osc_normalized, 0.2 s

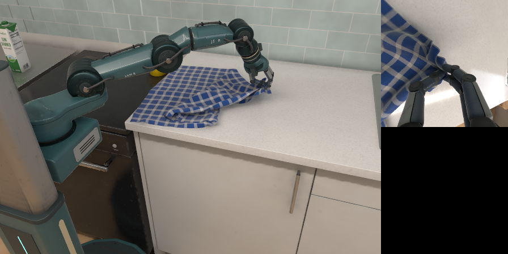R 522 -522 141, 32 -35 -88, -1 -93 37, 0, tips 0 -6 120, 10 3 123, -10 -1 122. Camera -503 -665 699, 75 31 -58, 36 -93 -4

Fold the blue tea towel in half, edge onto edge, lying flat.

[-0.030, -0.105, -0.181, -0.062, -0.040, -0.020, 1.00, 0.000, 0.000, 0.000, 0.000, 0.000, 0.000, 0.000, 0.000, 0.000]
